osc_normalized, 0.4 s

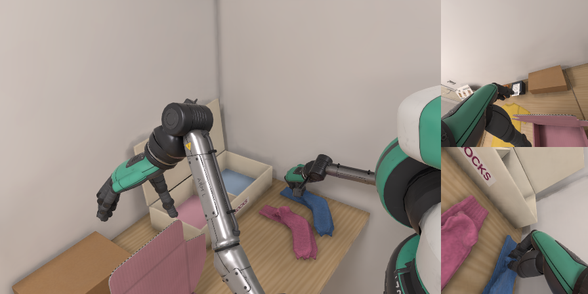R 234 -737 26, -19 -33 -93, 80 -60 5, 0, tips 13 38 125, 21 51 126, 4 53 125, -13 50 122, -29 52 110. L 548 -95 430, 0 0 -100, -100 0 0, 96, tips 15 12 123, 21 -106 124, 4 -106 125, -13 -107 122, -28 -104 102. Base. Camera 300 486 913, 14 -85 -50, -99 -15 -3

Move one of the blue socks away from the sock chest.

[0.042, 0.016, 0.227, 0.013, -0.025, -0.035, -0.01, -0.002, -0.177, 0.009, -0.001, 0.148, 0.000, 0.000, 0.119, 0.000, 0.003, 0.112, -0.007, 0.011, 0.118, -0.009, 0.000, 0.000, 0.000, 0.000, 0.000, 0.000, -1.00, 0.000, 0.000, 0.000, 0.000, 0.000, 0.000, 0.000, 0.000, 0.000, 0.000, 0.000, 0.000, 0.000, 0.000, 0.000, 0.000, 0.000, 0.000]
